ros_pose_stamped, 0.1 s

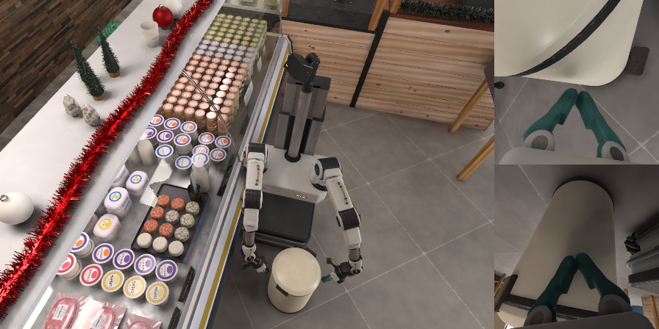R 464 -7 295, 0 53 -85, -83 -48 -30, 0. L 432 299 294, 26 -59 -76, -77 35 -53, 0. Camera 1104 2 2007, -60 -13 -79, -24 97 3
right_pose: {position: {x: 0.4636, y: -0.0070, z: 0.2949}, orientation: {x: -0.850, y: 0.448, z: 0.131, w: 0.244}}
right_gripper: {position: 0.0000}
left_pose: {position: {x: 0.4324, y: 0.2988, z: 0.2937}, orientation: {x: 0.455, y: -0.821, z: 0.343, w: 0.031}}
left_gripper: {position: 0.0000}

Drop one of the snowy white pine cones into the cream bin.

right_pose: {position: {x: 0.4642, y: -0.0143, z: 0.2972}, orientation: {x: -0.850, y: 0.448, z: 0.132, w: 0.244}}
left_pose: {position: {x: 0.4321, y: 0.3078, z: 0.2963}, orientation: {x: 0.454, y: -0.822, z: 0.343, w: 0.032}}
